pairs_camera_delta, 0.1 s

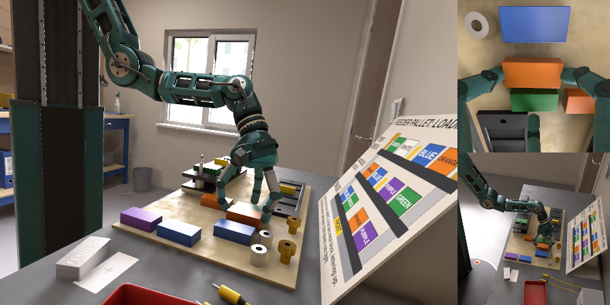R 41 114 500, -10 98 18, -62 -20 76, 81, tips 0 -49 153, 39 23 153, -46 26 152. Base. Camera 235, 10 -98 -17

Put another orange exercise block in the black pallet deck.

position x=-1 y=-23 z=+14 rotation rx=+0.0 ry=+0.0 rz=+0.1 grip=-15 thumb thumb_x=+0 thumb_y=+13 thumb_z=-2 index index_x=-12 index_y=-7 index_z=-2 middle middle_x=+0 middle_y=+0 middle_z=+0 | base forward=+0 left=+0 turn_left=+0.0
